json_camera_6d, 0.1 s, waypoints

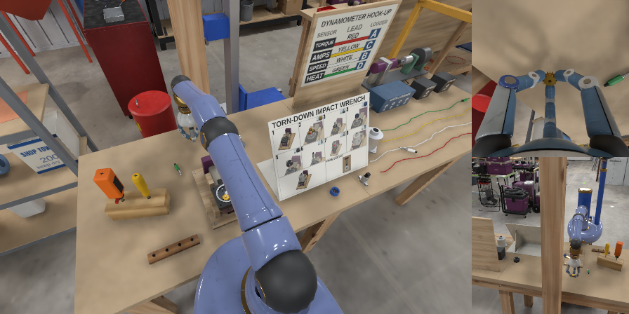R -189 -87 967, 0 64 77, -65 58 -48, 19, tips 0 -18 146, 15 8 147, -16 8 146. Base. Camera 733, 0 -64 -77
{"arm": {"position": [-0.189, -0.087, 0.967], "rotation": [0.756, 0.506, -0.415, -0.654, 0.581, -0.484], "gripper": 0.019, "thumb": [0.000, -0.018, 0.146], "index": [0.015, 0.008, 0.147], "middle": [-0.016, 0.008, 0.146]}, "base": [0.000, 0.000, 0.000]}

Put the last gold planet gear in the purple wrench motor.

{"arm": {"position": [-0.189, -0.089, 0.965], "rotation": [0.757, 0.504, -0.417, -0.654, 0.580, -0.485], "gripper": 0.006, "thumb": [0.000, -0.010, 0.143], "index": [0.003, 0.002, 0.141], "middle": [-0.005, 0.003, 0.141]}, "base": [-0.001, 0.000, 0.000]}
